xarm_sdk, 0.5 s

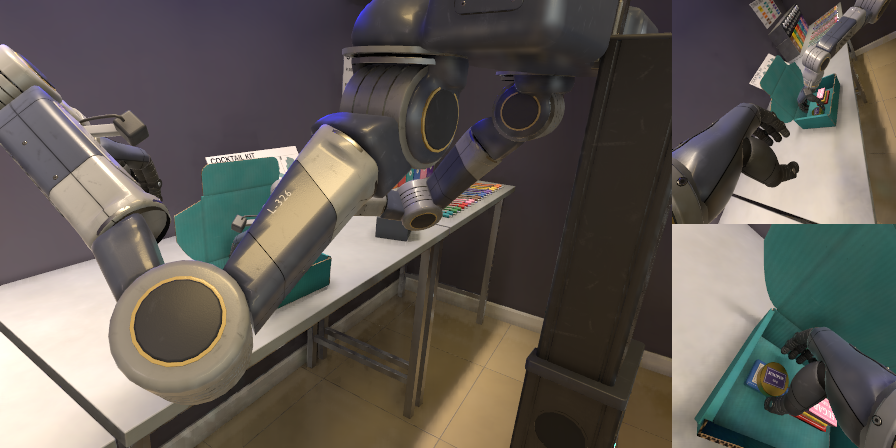R 560 57 941, 2 -1 -100, 100 -1 2, 70, tips 15 4 124, 21 88 126, 4 88 125, -12 87 122, -28 91 109. L 414 355 1179, 15 -23 -96, -53 81 -27, 39, tips 15 -20 124, 21 -74 126, 4 -74 125, -12 -74 122, -27 -76 109. Base. Camera -174 609 1368, 62 -72 -31, -75 -66 4
right.set_servo_cartesian([559.6, 57.3, 941.2, 178.7, 0.3, 89.6])
right.set_gripper_position(616)
right.move_thumb(14.7, 3.6, 124.5)
right.move_index(21.2, 88.4, 125.6)
right.move_middle(4.0, 87.9, 125.5)
right.move_ring(-12.4, 86.8, 122.3)
right.move_little(-28.0, 90.9, 108.5)
left.set_servo_cartesian([414.3, 354.8, 1179.3, -164.2, 0.1, -146.8])
left.set_gripper_position(347)
left.move_thumb(14.6, -19.8, 124.1)
left.move_index(21.1, -73.7, 125.7)
left.move_middle(4.2, -74.3, 125.3)
left.move_ring(-12.3, -74.5, 121.6)
left.move_little(-27.2, -76.3, 109.1)
base.move(0.0, 0.0, 0.0)

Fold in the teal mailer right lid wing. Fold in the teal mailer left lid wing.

right.set_servo_cartesian([552.6, 21.1, 1021.2, 171.7, 0.1, 95.2])
right.set_gripper_position(624)
right.move_thumb(14.7, 4.2, 124.5)
right.move_index(21.2, 89.8, 125.4)
right.move_middle(4.0, 89.1, 125.4)
right.move_ring(-12.4, 89.8, 121.3)
right.move_little(-27.7, 91.9, 108.2)
left.set_servo_cartesian([466.5, 329.5, 1170.3, -156.1, 0.6, -146.0])
left.set_gripper_position(411)
left.move_thumb(14.5, -16.0, 124.1)
left.move_index(21.1, -77.8, 125.8)
left.move_middle(4.2, -77.2, 125.3)
left.move_ring(-12.3, -77.8, 121.6)
left.move_little(-27.2, -79.7, 109.1)
base.move(0.1, -0.1, 0.0)
